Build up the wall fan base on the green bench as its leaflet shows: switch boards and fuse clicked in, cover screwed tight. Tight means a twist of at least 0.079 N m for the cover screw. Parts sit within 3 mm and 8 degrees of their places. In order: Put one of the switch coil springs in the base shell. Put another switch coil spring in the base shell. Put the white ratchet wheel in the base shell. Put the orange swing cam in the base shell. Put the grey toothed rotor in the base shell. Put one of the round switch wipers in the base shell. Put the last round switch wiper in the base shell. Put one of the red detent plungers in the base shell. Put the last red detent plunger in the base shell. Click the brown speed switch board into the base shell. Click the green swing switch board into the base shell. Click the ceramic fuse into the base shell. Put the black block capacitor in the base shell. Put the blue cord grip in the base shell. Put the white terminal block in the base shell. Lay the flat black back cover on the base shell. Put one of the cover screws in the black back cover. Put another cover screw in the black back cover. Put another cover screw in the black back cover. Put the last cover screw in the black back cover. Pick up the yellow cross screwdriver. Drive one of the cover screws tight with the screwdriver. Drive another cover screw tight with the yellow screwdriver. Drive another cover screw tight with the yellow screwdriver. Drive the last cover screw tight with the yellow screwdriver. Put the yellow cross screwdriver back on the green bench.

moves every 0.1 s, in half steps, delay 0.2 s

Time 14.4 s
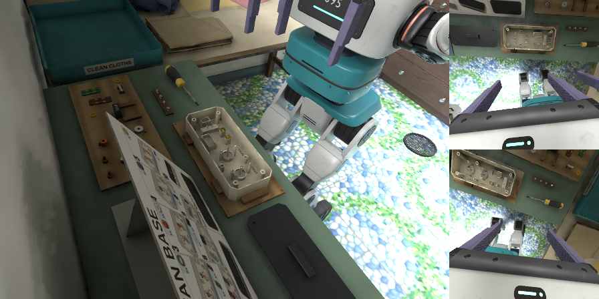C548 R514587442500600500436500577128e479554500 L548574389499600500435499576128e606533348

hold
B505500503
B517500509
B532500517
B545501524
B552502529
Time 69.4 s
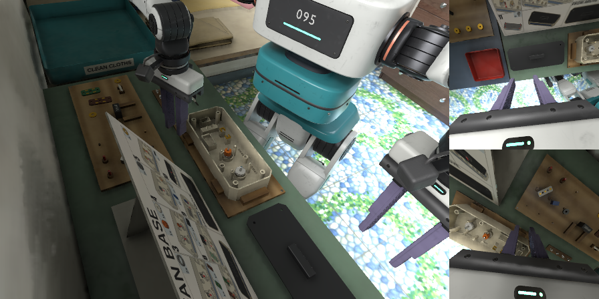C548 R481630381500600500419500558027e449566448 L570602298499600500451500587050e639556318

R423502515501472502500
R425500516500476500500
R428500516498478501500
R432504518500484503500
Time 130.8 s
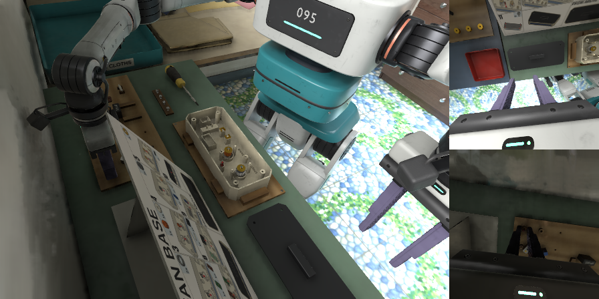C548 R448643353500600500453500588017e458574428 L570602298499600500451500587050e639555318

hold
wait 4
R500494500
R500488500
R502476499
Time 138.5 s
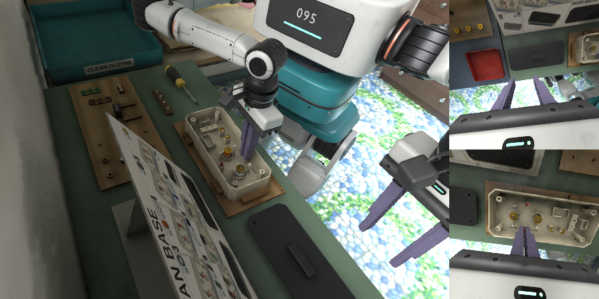C548 R528639370500600500453500588005e467572416 L570602298499600500451500587050e639555318

R500504500
R500504500
R500506500
hold
hold
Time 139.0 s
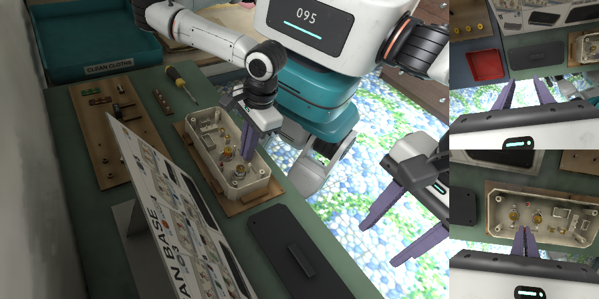C548 R528639370500600500453500588005e467572416 L570602298499600500451500587050e639555318

hold
hold
hold
R500504500
R500500500
hold
hold
hold
hold
R500500500500500500515
R500500500500500500506
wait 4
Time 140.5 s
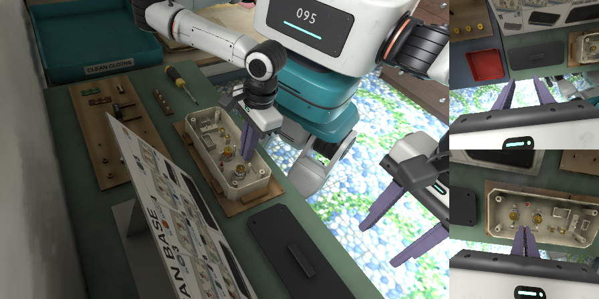C548 R528639370500600500453500588011e467572416 L570602298499600500451500587050e639555318

R500500500500500500505
hold
hold
hold
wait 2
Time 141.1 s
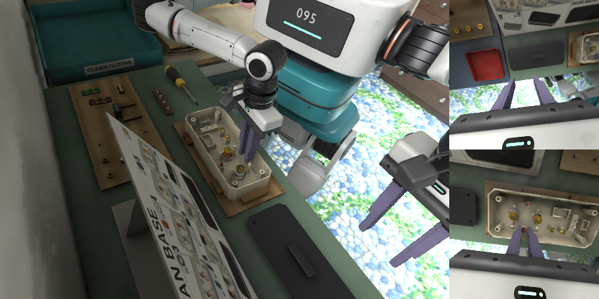C548 R528639370500600500453500588016e467572416 L570602298499600500451500587050e639555318

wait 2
R499494498
R499488498
R502478499
R500470500
R490464507
R475464513
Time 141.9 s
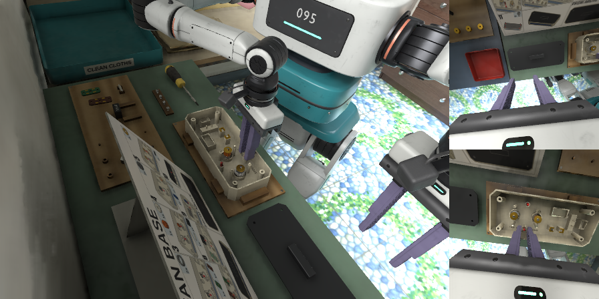C548 R528637370500600500453500588016e467571416 L570602298499600500451500587050e639555318

R458476520
R442490526500500500505
R433498533500502500500
R428502536
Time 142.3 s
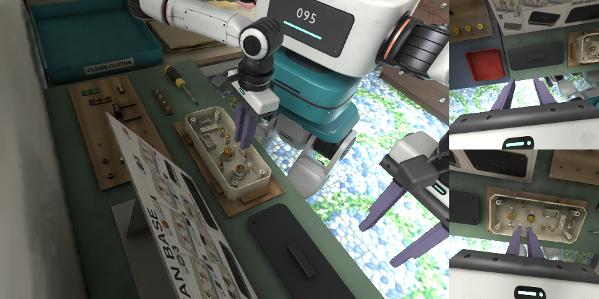C548 R523630372500600500453500588016e464568421 L570602298499600500451500587050e639555318

R420500539503502500500
R414498541503502500503
R411500543500502500500
R409502544500504500500
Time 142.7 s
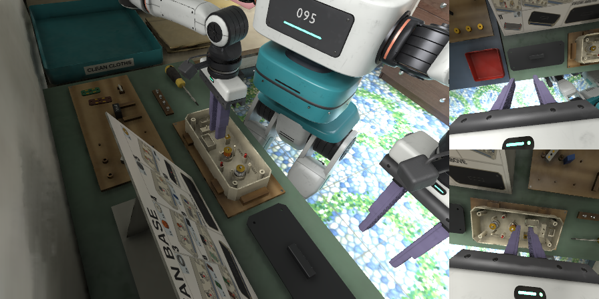C548 R504629381500600500454500589024e452569440 L570602298499600500451500587050e639555318

R407500546501504502500
R405500545501502502505
R401500547501502502500
R401498547501504502503
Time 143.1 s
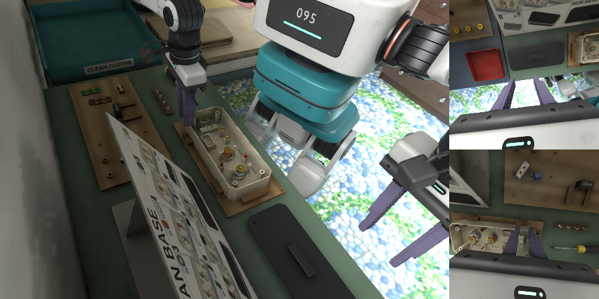C548 R486629390501600499456501590024e447570455 L570602298499600500451500587050e639555318

R405498545501504502500e499496572
R408500543501504502503e503494564
R409502544
R411500543501502502500
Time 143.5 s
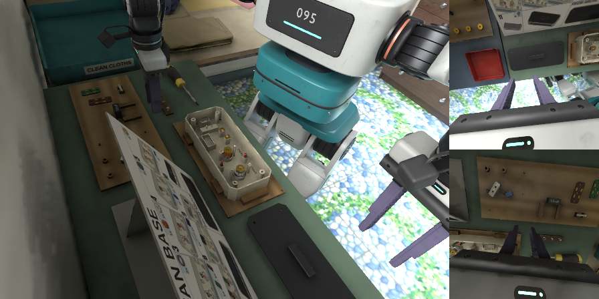C548 R465629400500600500458501591032e446570473 L570602298499600500451500587050e639555318

R412500542
R416502540501502502500
R422502538
R429502535500502500505
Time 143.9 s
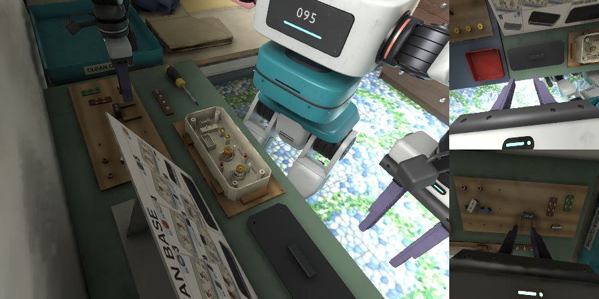C548 R442629411500600500460500592035e447570486 L570602298499600500451500587050e639555318

R435504533
R442512529
R459528519500500503497
R480544509
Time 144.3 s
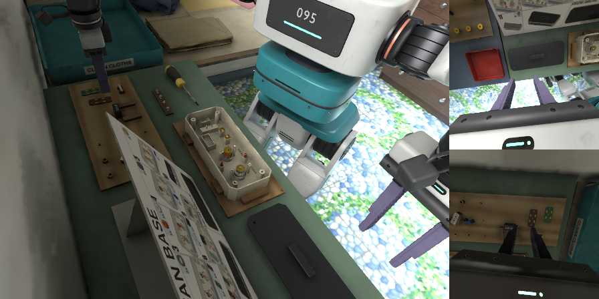C548 R429630417501600500461501592040e448571490 L570602298499600500451500587050e639555318

R492544503
R498538501
R500526500
R500516500
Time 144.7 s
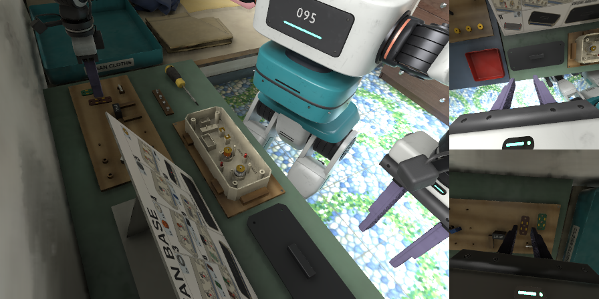C548 R423639420500600500461500592037e449573491 L570602298499600500451500587050e639555318

hold
hold
hold
R502502499
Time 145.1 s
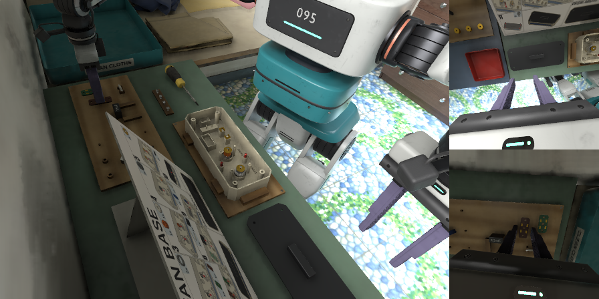C548 R423642420500600500461500592037e449574491 L570602298499600500451500587050e639555318

R502506499
R502508499
R501510502
R501510502
R500510500
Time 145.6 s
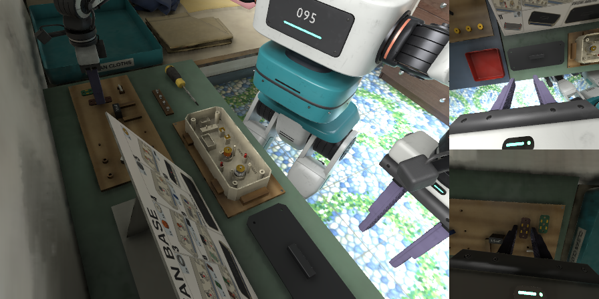C548 R423643420500600500461500592037e449574491 L570602298499600500451500587050e639555318

R499508498
hold
R500502500
hold
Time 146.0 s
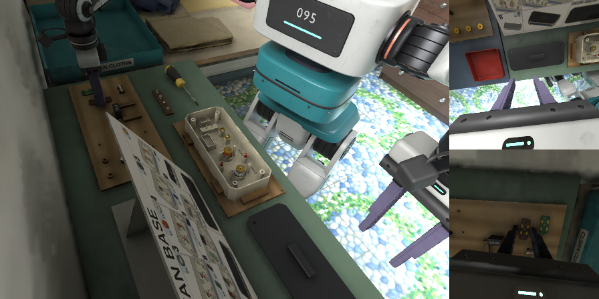C548 R423645420500600500461500592037e449575491 L570602298499600500451500587050e639555318

R500502500
R501504502
hold
hold
hold
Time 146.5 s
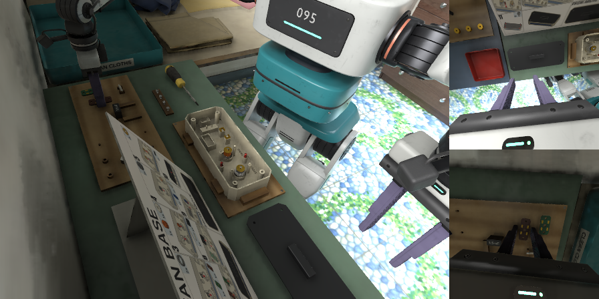C548 R423646420500600500461500592037e449575491 L570602298499600500451500587050e639555318

R500502500
hold
hold
R500502500
hold
R500504500
hold
R500500500
hold
hold
hold
hold
hold
R500500500500500500463
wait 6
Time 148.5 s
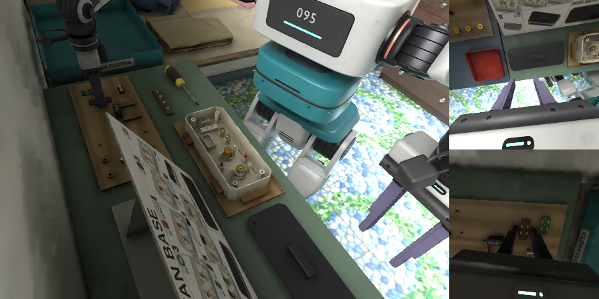C548 R423646420500600500461500592037e449575491 L570602298499600500451500587050e639555318

hold
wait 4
R499496498
R499490498
R500480500
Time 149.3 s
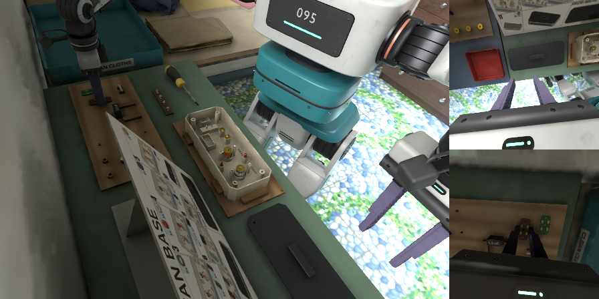C548 R423646420500600500461500592025e449575491 L570602298499600500451500587050e639555318

R502470499
R499460498
R499454498
R505448494
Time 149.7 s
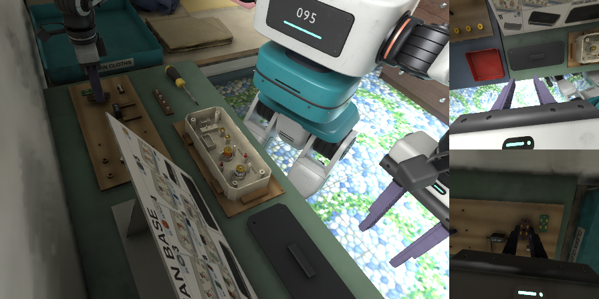C548 R423640420500600500461500592025e449574491 L570602298499600500451500587050e639555318

R520450486
R540466474
R557488467502498499500
R567496460
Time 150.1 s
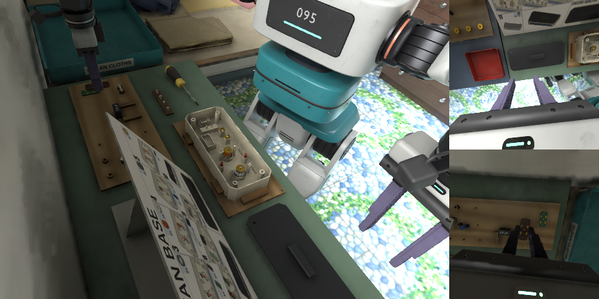C548 R426630418499600499461500592025e448572490 L570602298499600500451500587050e639555318

R574498455500498500500
R580500454500498500500
R583500451499496498500e493496456
R586500449e493494449
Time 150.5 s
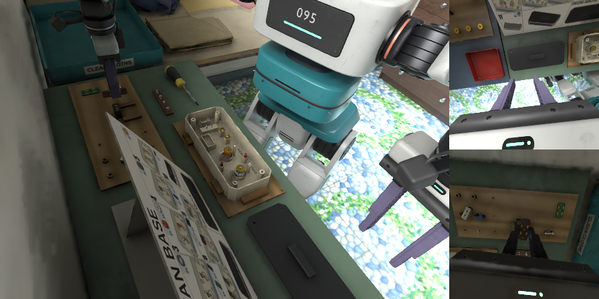C548 R441629409499600500459499591025e447571484 L570602298500600500451500587050e639555318

R588500448499498498500
R587500446502496499500
R586498445
R587500446499498498500
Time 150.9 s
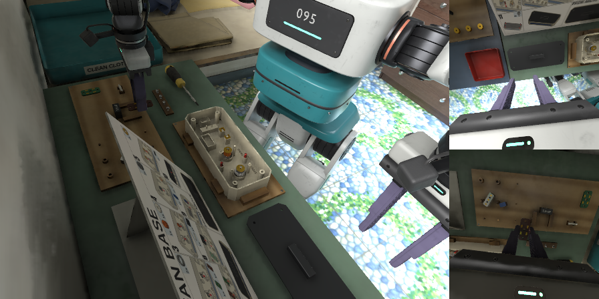C548 R461629397499600500457499590025e446571473 L570602298500600500451500587050e639555318

R586500449499496498500
R584500449499496498500
R584500449
R582500450499498498500
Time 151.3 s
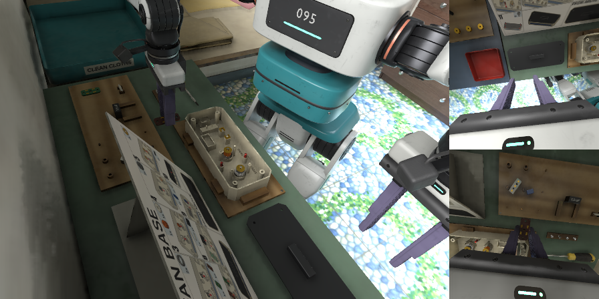C548 R480629386500600501455499589025e447571455 L570602298500600500451500587050e639555318

R579500449
R578500450498496501500e534490427
R577498453
R572498457
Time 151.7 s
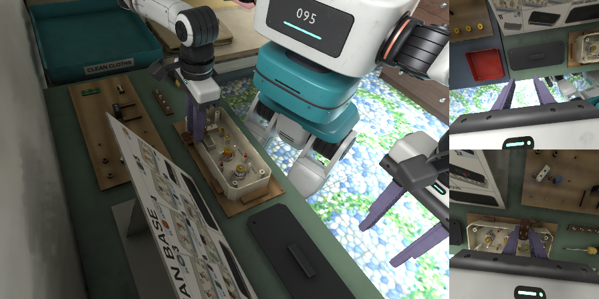C548 R498629375500600501454499589025e453571437 L570602298500600500451500587050e639555318

R567502460
R561504462
R555504464
R550506470499500498500
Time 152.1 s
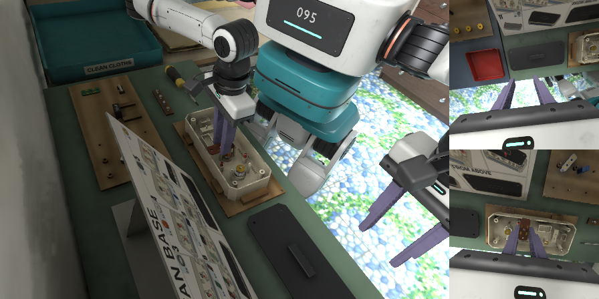C548 R514629365499600501453499588025e462569422 L570602298500600500451500587050e639555318

R542510476
R526520484
R511526492
R504520499
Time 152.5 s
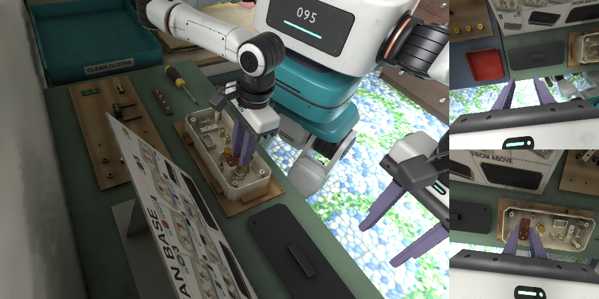C548 R524631359500600501453499588025e470570413 L570602298500600500451500587050e639555318

R501512502
hold
hold
hold
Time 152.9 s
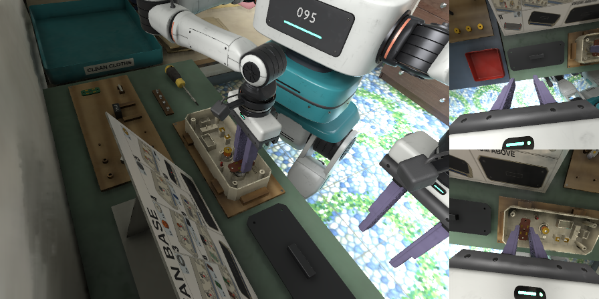C548 R524635359500600500453500588025e471572413 L570602298499600500451500587050e639555318

R500500500500498500500
hold
R498502501
R500502500
R500502500
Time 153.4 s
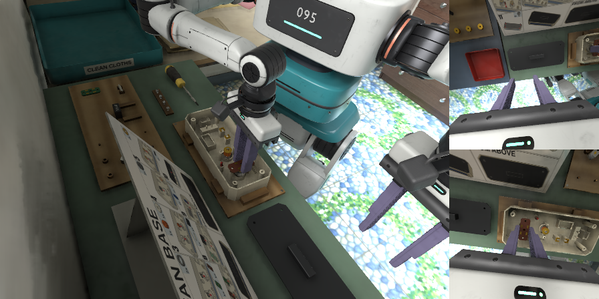C548 R524635359500600500452500588025e471572413 L570602298499600500451500587050e639555318

R500502500
R500504500
hold
R500502500
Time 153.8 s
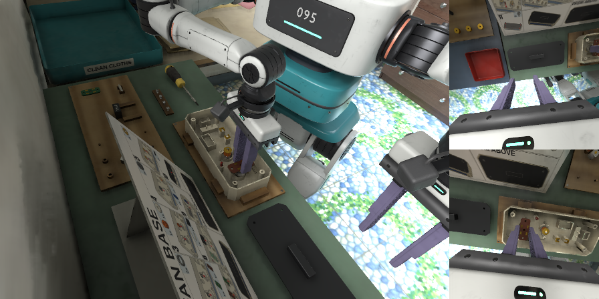C548 R524635359500600500452500588025e471572413 L570602298499600500451500587050e639555318

hold
R500502500
R500502500
R500504500
hold
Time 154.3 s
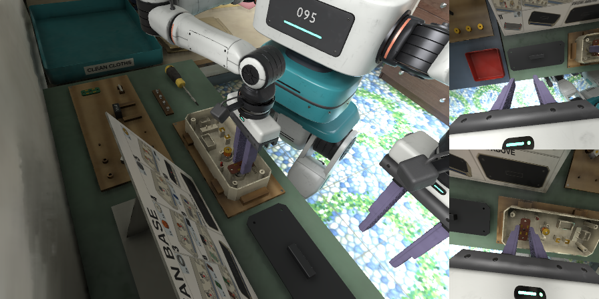C548 R524636359500600500452500588025e471573413 L570602298499600500451500587050e639555318

R500502500
R500502500
hold
R500502500
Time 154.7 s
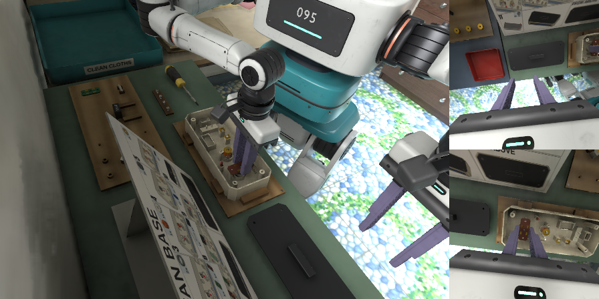C548 R524637359500600500452500588025e471573413 L570602298499600500451500587050e639555318

R500502500
R498502501
R498502501
R500504500
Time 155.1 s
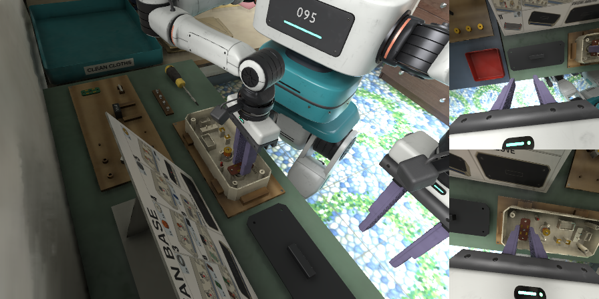C548 R524637359500600500452500588025e471573413 L570602298499600500451500587050e639555318

hold
R500500500
hold
hold
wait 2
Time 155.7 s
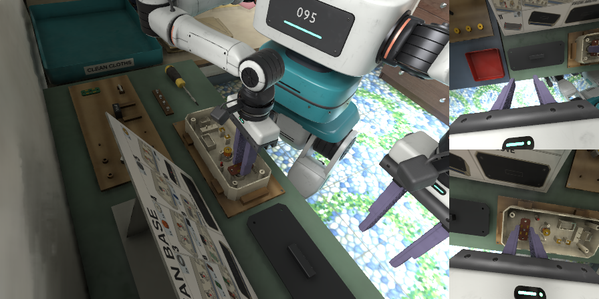C548 R524637359500600500452500588025e471573413 L570602298499600500451500587050e639555318

hold
R500500500
R500502500
hold
R500504500
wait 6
R498502501
R498500501
R500498500
hold
R498496501
hold
hold
hold
hold
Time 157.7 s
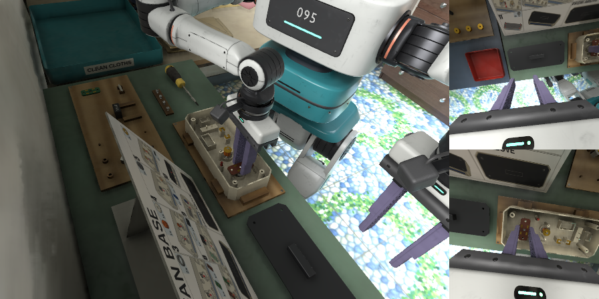C548 R524637359500600500452500588025e471573413 L570602298499600500451500587050e639555318

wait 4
R498500501501500502515
R500500503501500502505
hold
hold
R500500500
hold
R502500499500500500506
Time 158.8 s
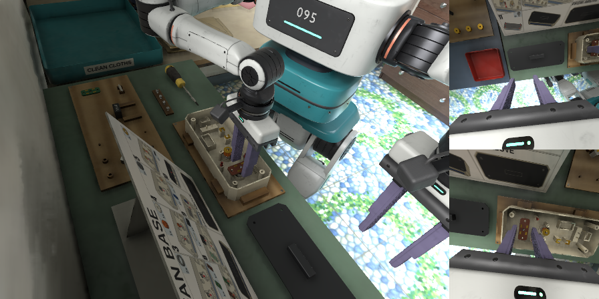C548 R524637359500600500452500588032e471573413 L570602298499600500451500587050e639555318

hold
hold
R500500500
hold
hold
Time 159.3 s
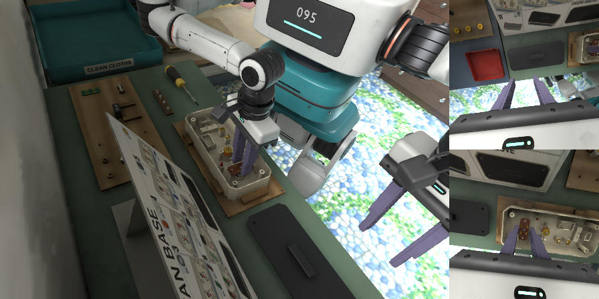C548 R524637359500600500452500588033e471573413 L570602298499600500451500587050e639555318

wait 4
R500496500
R500490500
R503480500
R500474503
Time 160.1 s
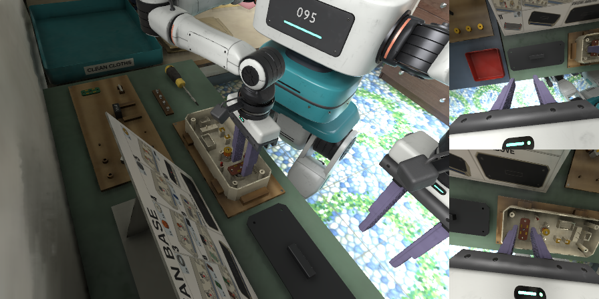C548 R524636359500600500452500588036e471573413 L570602298499600500451500587050e639555318

R489470508
R474472516
R461484525
R453496533
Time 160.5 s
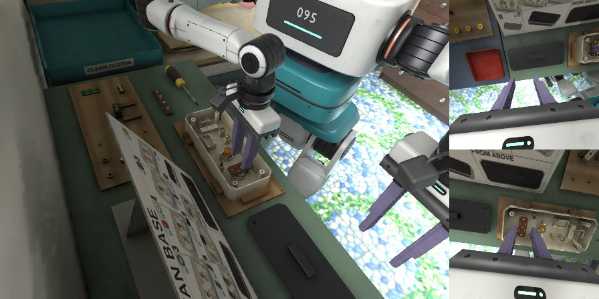C548 R523630360500600500452500588036e470570414 L570602298499600500451500587050e639555318

R443500537
R437502539
R432502543
R427500546
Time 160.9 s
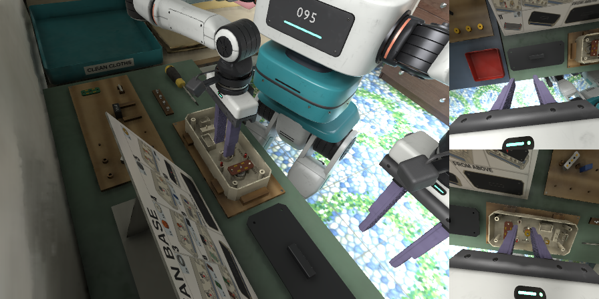C548 R511629368500600500452500588036e462570422 L570602298499600500451500587050e639555318

R421498548
R420498549
R418498553
R415500557
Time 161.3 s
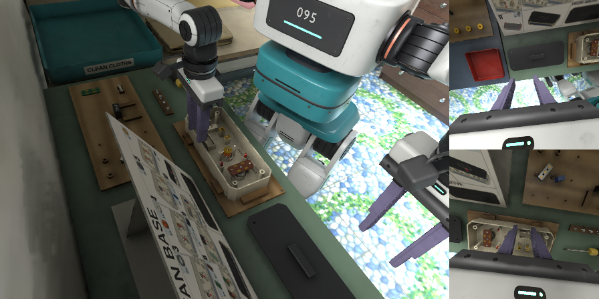C548 R495629378500600499452500588036e453571438 L570602298499600500451500587050e639555318

R414500558
R413502557
R414502555
R413500554
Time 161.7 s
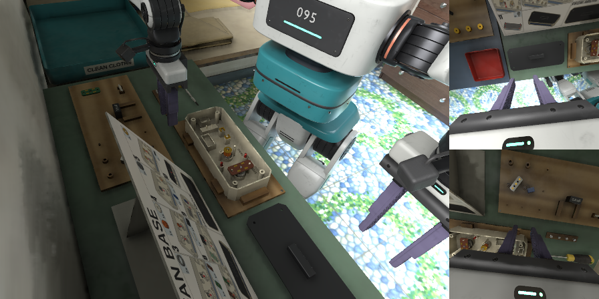C548 R476629390500600499452501588036e447571457 L570602298499600500451500587050e639555318

R412498552
R412498552
R415502553
R415504553501502502500
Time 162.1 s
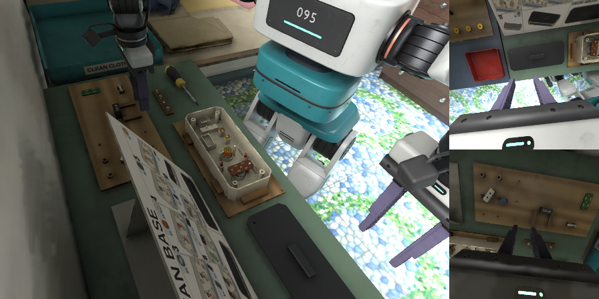C548 R456629402500600500452500588036e446572475 L570602298499600500451500587050e639555318

R418502553e508492546
R419500552
R421498548
R426498547
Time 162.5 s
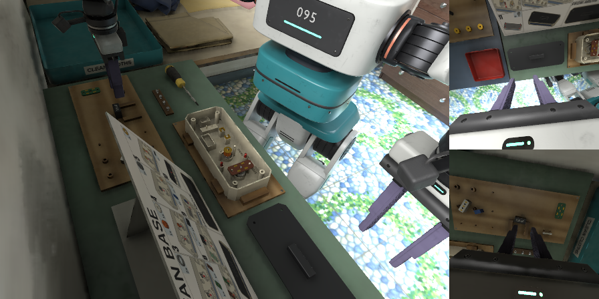C548 R438629414500600500453500588036e447571487 L570602298499600500451500587050e639555318

R430500547
R436502545
R443510537
R451520532
